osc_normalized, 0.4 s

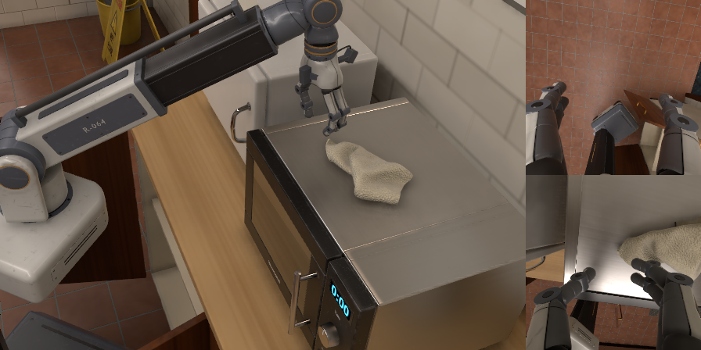R 322 -679 1259, 4 -8 -100, -50 -86 5, 50, tips 0 -34 145, 12 33 146, -12 33 146. L 439 634 1224, 13 15 -98, 76 -65 0, 126, tips 0 74 145, 12 -73 147, -12 -73 146. Camera -647 -933 1982, 70 27 -66, 39 -92 4

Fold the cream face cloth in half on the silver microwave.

[-0.007, -0.107, -0.049, 0.045, 0.004, -0.183, 0.26, 0.000, 0.003, 0.002, 0.000, -0.012, 0.003, 0.000, -0.012, 0.003, 0.000, 0.000, 0.000, 0.000, 0.000, 0.000, -1.00, 0.000, 0.000, 0.000, 0.000, 0.000, 0.000, 0.000, 0.000, 0.000]
